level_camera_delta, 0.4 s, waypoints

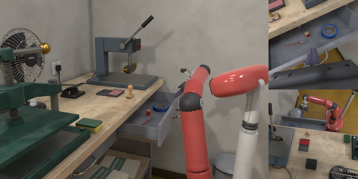R 252 418 1335, -55 74 38, 56 -1 83, 0. Camera 578, 0 27 96, 100 -1 0

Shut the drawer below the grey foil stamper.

R580550470494494492501
